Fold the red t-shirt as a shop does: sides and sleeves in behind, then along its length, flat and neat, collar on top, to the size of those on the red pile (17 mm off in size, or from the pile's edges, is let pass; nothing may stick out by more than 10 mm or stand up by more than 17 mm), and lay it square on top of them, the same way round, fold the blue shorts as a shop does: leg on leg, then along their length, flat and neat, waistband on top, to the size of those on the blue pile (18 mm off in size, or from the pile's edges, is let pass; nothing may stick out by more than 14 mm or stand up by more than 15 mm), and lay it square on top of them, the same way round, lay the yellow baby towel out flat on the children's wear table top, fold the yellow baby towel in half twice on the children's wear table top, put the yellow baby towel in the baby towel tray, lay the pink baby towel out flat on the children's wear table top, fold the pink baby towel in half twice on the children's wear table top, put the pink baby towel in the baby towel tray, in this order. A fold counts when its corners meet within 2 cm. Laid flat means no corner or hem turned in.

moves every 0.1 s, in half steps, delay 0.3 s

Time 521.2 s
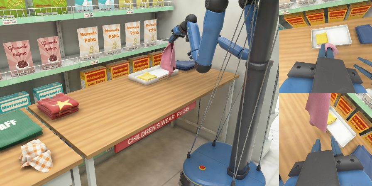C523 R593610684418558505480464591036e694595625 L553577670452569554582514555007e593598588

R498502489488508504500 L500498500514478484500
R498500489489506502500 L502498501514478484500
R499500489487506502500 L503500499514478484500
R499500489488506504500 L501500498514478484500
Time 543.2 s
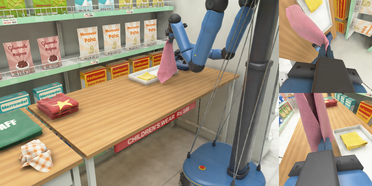C523 R555619679428536441436497577005e658598661 L554577670501571571489430570007e584597588

hold
hold
hold
hold
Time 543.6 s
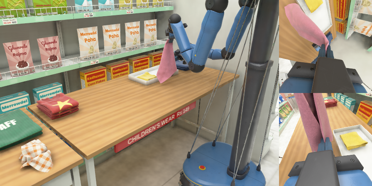C523 R555619679428536441436497577005e658598661 L554577670501571571489430570007e584597588

R501498503503500499500 L500498500499504504500
R505498504505502497500 L500498500499508508500
R506498506507502498500 L497500501501508511500
R506498506507502498500 L497502501501508511500
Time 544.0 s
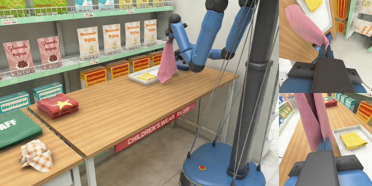C523 R555619680428536441436497577005e658598661 L554577670501571570489430571007e584597589

R504498506507502498500 L498500499498510512500
R504498506507502498500 L498500499498510512500
R506496506507502498500 L497502501500510513500
R507496504508502496500 L497502501499512515500
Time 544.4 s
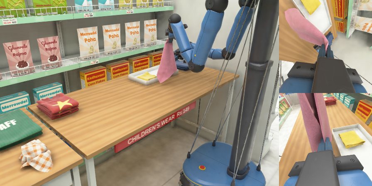C523 R557619681428540444437494577005e659598660 L553577670500571570500430571007e584597589

R506494506508502496500 L498500499499512515500
R506494506508502496500 L498502499499512515500
R506496506508502496500 L496502499499514516500
R508496507509502497500 L496502501499514516500
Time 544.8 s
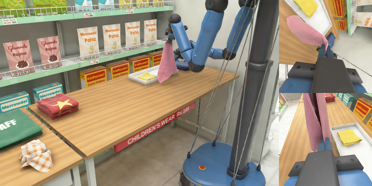C523 R558618682428545447438491578005e660598659 L553577670498572570513431571007e584597589

R508494507509504497500 L496502501499514516500
R508496507509504497500 L496502501498514518500
R506494506509502497500 L496502499498514518500
R506494508509502497500 L496504499498516518500
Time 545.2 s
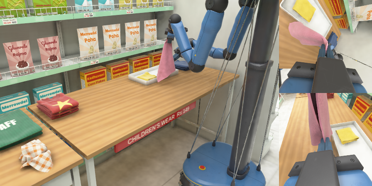C523 R560617684428550452439487578005e661599658 L552578670497572569529434569007e584597589

R508494509512502496500 L496504501498516518500
R508492509512504496500 L496504501497516520500
R508494509511504498500 L496502501497516520500
R508494509511504498500 L496502501497518520500
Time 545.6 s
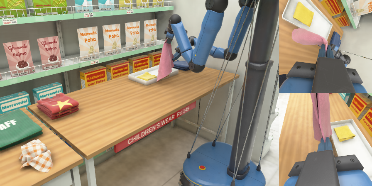C523 R561616686428555457440483578005e661599658 L551579670495572569546441566007e584597588

R508492509510504495500 L496504501496518520500
R508492509510502495500 L494506498496518520500
R508492509512502496500 L494504498497518520500
R508492509512504496500 L494504500497518520500
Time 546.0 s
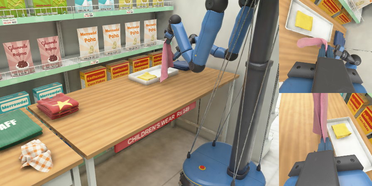C523 R563615688429561465442478578005e662599657 L550580671493573568563451560007e585597588

R508492507512504496500 L494506500497518522500
R506490506512504496500 L494506500495518521500
R506490506514504496500 L496506501495520521500
R506490508514504496500 L494506500497520522500
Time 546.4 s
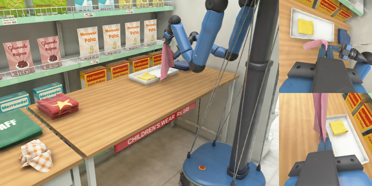C523 R565613690431567473443472578003e663599656 L548581671490573567580465550007e585598588

R508492509512504496500 L494506498496520520500
R508492507512502496500 L494506498496520520500
R506492506513502494500 L494506498495520521500
R506490508513504494500 L494506498495518521500
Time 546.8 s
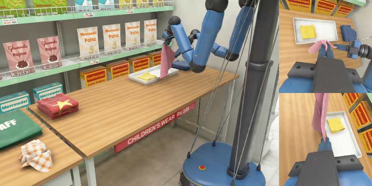C523 R566611692432571481445467577003e663599655 L547583671488574566590479539007e585598587

R506490508514504496500 L494506500495518521500
R506490506514504496500 L494508500495520521500
R506490506512504496500 L494508500496520520500
R506488508512504496500 L492508497496520520500
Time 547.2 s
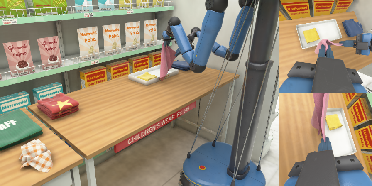C523 R567609693435575490445462575003e663599655 L546584670486575565597495525007e586598587

R504488508512504496500 L492508497496520520500
R504488508512502496500 L494508498494518519500
R504488506512502496500 L494506498494518519500
R504488506512504496500 L494506500496518520500
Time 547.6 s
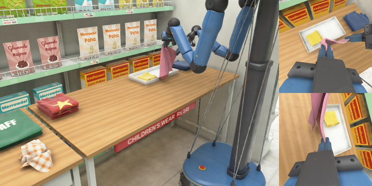C523 R569606695438578500446457572003e663599655 L544586670485575565599513507007e586598586

R504488508512504496500 L494506500496518520500
R504488506512502496500 L494506498494518519500
R504488506511502498500 L494508498494518517500
R504488506511504498500 L494508500494518517500
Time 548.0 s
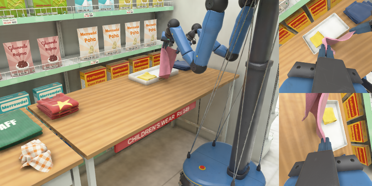C523 R570604696441580508446453570003e662599655 L543588670483575564596526495007e587598585

R504488506512504496500 L494508500494516517500
R504488506512504496500 L496506499494516517500
R503488505509502497500 L496506499495516515500
R503490503509502497500 L494508498495516515500
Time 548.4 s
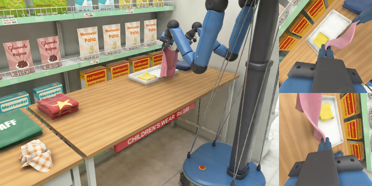C523 R571601698444581517446448566003e661599654 L541590670481576563589540478007e587598585

R504490506509502497500 L494508498495516515500
R504490506509502497500 L494506498496514513500
R503490503509504497500 L496506499496514513500
R501490503509504497500 L496506499496514513500
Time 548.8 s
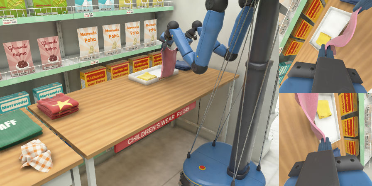C523 R571599699446581523446445564003e660599654 L540591670480576562581548467007e588599584

R501490503509502497500 L496506499496512513500
R501490503507502498500 L494506498496512511500
R503492505507502498500 L496504499496512511500
R503492505508502496500 L496504499496510511500
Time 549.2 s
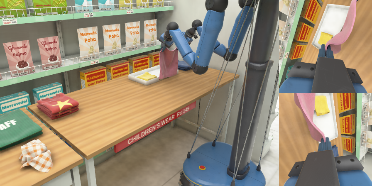C523 R572597700449580531446442561003e659599654 L539593670479576561571556456007e588599583

R501492503507502498500 L498504499497510509500
R502492501507500498500 L498506499497510509500
R502492501507500498500 L496504499497510509500
R501492503505502497500 L496504499497508508500
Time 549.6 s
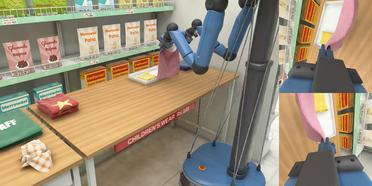C523 R572595701451580535445440559003e658599654 L538594669478576561563559449007e588599583

L498502499499504504500
R500498500502500501500
R500500500
hold
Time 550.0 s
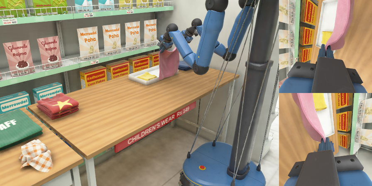C523 R573594701453579539445439557003e657599654 L537595669477576561555562444007e589599582

hold
hold
hold
hold
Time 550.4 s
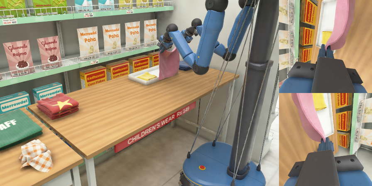C523 R573594701452579539445439557003e657599654 L537595669477576561555562444007e589599582

hold
hold
hold
hold
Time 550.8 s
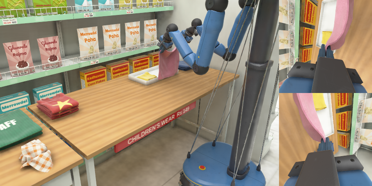C523 R573594701452579539445439557003e657599654 L537595669477576561555562444007e589599582

hold
hold
hold
hold
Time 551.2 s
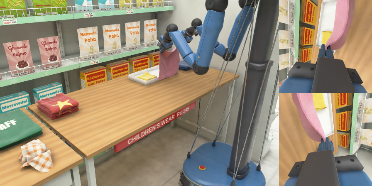C523 R573594701452579539445439557003e657599654 L537595669477576561555562444007e589599582

hold
hold
hold
hold
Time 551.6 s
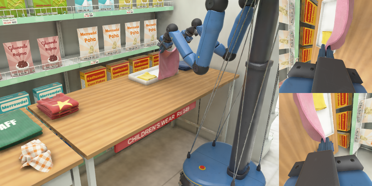C523 R573594701452579539445439557003e657599654 L537595669477576561555562444007e589599582

R500500500 L500500500
R496504505 L494504504
R492510510 L491510508
R492514512 L489514509
R492516512 L489516509
R495518509 L492516506
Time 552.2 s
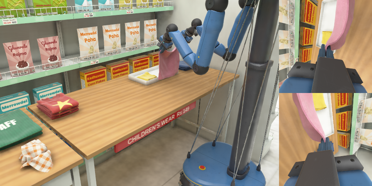C523 R572595702452579539445439557003e657599654 L537596670477576561555562444007e588599583

R498520506 L495516503
R499520502500500500500 L498520499
R503520497 L501522496498500499500
R506522496 L504522493
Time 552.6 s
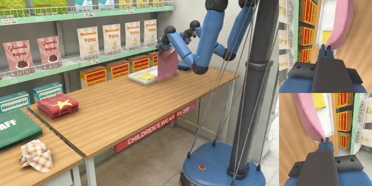C523 R570599704452579539445439557003e658599654 L534600672477576561555562444007e588599582

R508524494499500497500 L506524494
R509524492 L507524492
R510524491 L508524490498500499500
R512524489 L510524489
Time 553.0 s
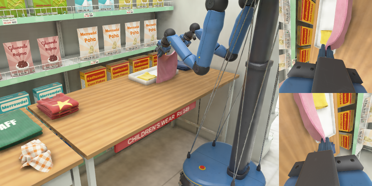C523 R571604704453580539445440557003e661599653 L535605671478576560556561443007e590599580

R513524487 L513524487
R515524486 L513524485
R518524485500500500500 L514524484
R519524481498500499500 L515524482499500497500
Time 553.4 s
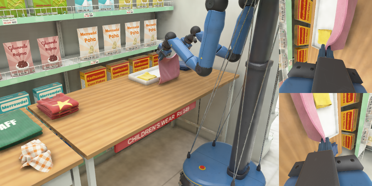C523 R573609702454580538444440558003e666600650 L537611669478577560556560443007e594600575

R519524481 L518524479
R521524482 L520522479
R523524480 L522524480
R524526479 L522524478
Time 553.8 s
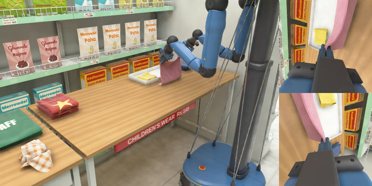C523 R577615698454580538444441558003e673600647 L540616665479578559556559443007e598600570

R522526478 L523526476
R520526477 L520526477
R520526477499500497500 L520526479
R520526479 L520528479498500499500
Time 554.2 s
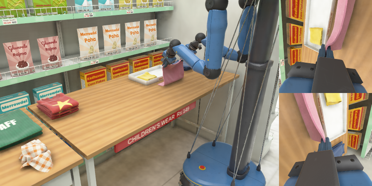C523 R582621694454580538444441558003e681600644 L545622660479578559556559443007e603600563

R520528479 L520528479
R520528479 L519526481
R520526479498498499500 L519526481499500497500
R521528482 L519526481
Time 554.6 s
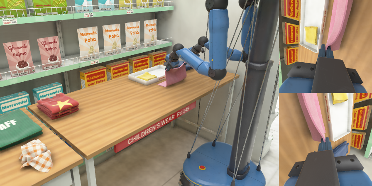C523 R587628688455581537444442559003e688599642 L549629655479578559557559442007e608599556

R521528482 L520528479
R519528481 L518528479
R520528479 L517526480498500499500
R520526479499500497500 L516526482
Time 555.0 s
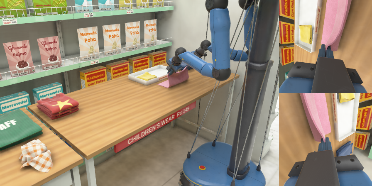C523 R591633684455582536443442559003e695597641 L553634651480579558557558442007e611597551

R519526481 L516526482
R516524482 L519526481
R517524480 L519524481499502497500
R519522481498500499500 L519522481
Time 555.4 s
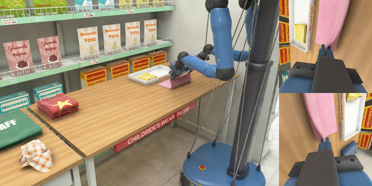C523 R596640679456582536443443559003e700596642 L558641646480579558558557441007e614595546

R518522483 L516520482
R516520482 L519518481
R517520480 L518516483498500499500
R518518483499500497500 L516518482
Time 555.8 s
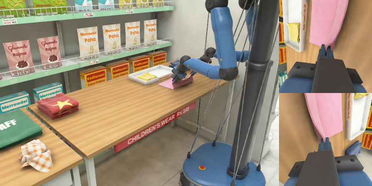C523 R600645675456583535442444560003e705594642 L562646642481580557558556441007e617594541

R516516482 L516516482
R516516484 L516514482499500497500
R516516484 L516514484
R516514484498500499500 L514512484
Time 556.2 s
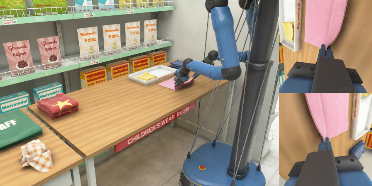C523 R604649672457583535442445560003e709593645 L565649638481580557558556440007e618592537

R515514486 L514510484498500499500
R513514485499498497500 L515510486
R513512485 L515510488
R513510487 L513510487
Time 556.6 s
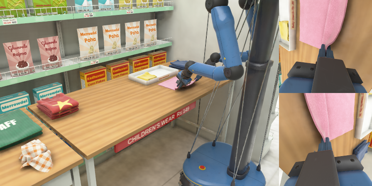C523 R607652668457584534442446561003e712592647 L569652634482581556558554440007e619590534

R511510487498500499500 L511508487499500497500
R510510489 L510506489
R510508491 L510506491
R506504494 L506504494
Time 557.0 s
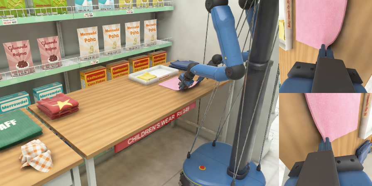C523 R610655665458584534441446560003e713591650 L572655632483581555559554439007e620588531

hold
hold
hold
R497498503500500500514 L499498502500500500507
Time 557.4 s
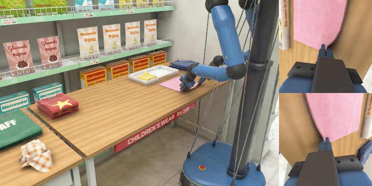C523 R612657663458584533441447561003e714590651 L573656630483582555559553439007e620588529

R494494504500500500517 L497496503500500500515
R494494504 L496496505
R494496504 L496496507
R497496503
R500498500 L498498499
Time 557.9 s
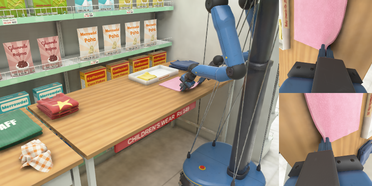C523 R611656664458584533441447561005e714591650 L573655630483582555559553439007e620588530

R508498494499500497500 L505496491498500499500
R515498488497500497500 L511496485496498499500
R516494484497500497500 L513494481496498499500
R514492484495500496500 L512490483496500499500
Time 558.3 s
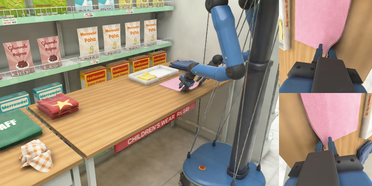C523 R610655664458585533441447561020e714591650 L572655631483582555559553439022e620588530

R508488488494500494500 L509486486494498498500
R504484495494500494504 L506484489492498497503
R503478499494500494500 L503478492490498499500
R504472501492500493500 L502472494490496499500
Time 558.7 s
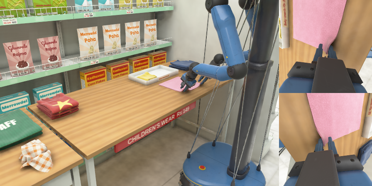C523 R614654661462587530439452563020e715590652 L575652627484584552561550438022e619586526

R504468501492500491500 L501470496489496496500
R502468501492500491506 L499470497489498496505
R499472502492500493500 L497474501489498496500
R499476504494500494500 L497476503489498496500
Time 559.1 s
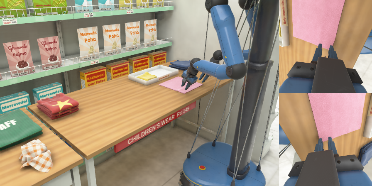C523 R615649661466591525437458565024e714590648 L576647625484588545563545436025e617587526

R493478508494500492500 L493478508489498496500
R487478513494500492504 L490480511491498497503
R486480516494500494500 L487480515491500497500
R483480520496500494500 L484480518489500496500
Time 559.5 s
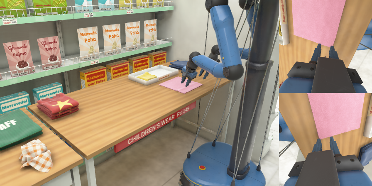C523 R614643661471594520435465567030e710592645 L575642625486592537565537434030e615590531

R480482523496502494500 L480482521491498497500
R477484524496502494503 L478484522491498497504
R475486525496500494500 L477486524491500497500
R474488527496500494500 L477488526491500497500
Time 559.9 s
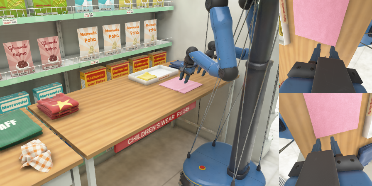C523 R610637666476596515433472569034e702595642 L571637630488595530567530432033e611594541

R474490527496500494500 L474490527491498497500
R474492527496500494500 L474492527492498499500
R477494526496500494500 L477494526494500500500
R477494524497500497504 L477496524494500498503
